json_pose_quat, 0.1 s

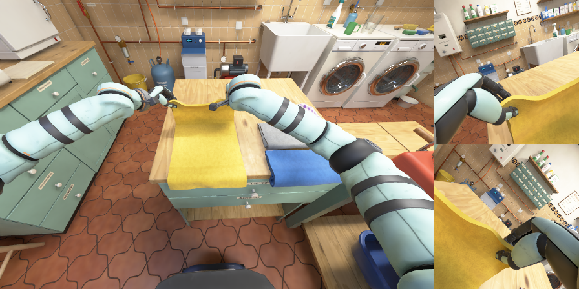R 691 -76 923, 37 1 -93, 93 0 37, 0, tips 14 35 103, 17 48 105, 4 47 104. L 688 126 923, 27 -54 -80, -95 -1 -31, 0, tips 14 -33 104, 18 -47 104, 3 -43 106. Base. Head -3 34. Camera 223 -4 1241, 64 -4 -77, -5 -100 1
{"right": {"position": [0.691, -0.076, 0.923], "rotation": [0.130, 0.693, 0.697, 0.133], "gripper": 0.000, "thumb": [0.014, 0.035, 0.103], "index": [0.017, 0.048, 0.105], "middle": [0.004, 0.047, 0.104]}, "left": {"position": [0.688, 0.126, 0.923], "rotation": [0.089, 0.643, -0.697, 0.305], "gripper": 0.000, "thumb": [0.014, -0.033, 0.104], "index": [0.018, -0.047, 0.104], "middle": [0.003, -0.043, 0.106]}, "base": [0.000, 0.000, 0.000], "head": [-0.052, 0.600]}

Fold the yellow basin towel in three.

{"right": {"position": [0.667, -0.076, 0.921], "rotation": [0.146, 0.690, 0.694, 0.147], "thumb": [0.014, 0.048, 0.098], "index": [0.017, 0.037, 0.101], "middle": [0.004, 0.044, 0.103]}, "left": {"position": [0.665, 0.126, 0.922], "rotation": [0.072, 0.637, -0.700, 0.314], "thumb": [0.015, -0.048, 0.097], "index": [0.017, -0.038, 0.101], "middle": [0.004, -0.036, 0.102]}, "head": [-0.052, 0.602]}
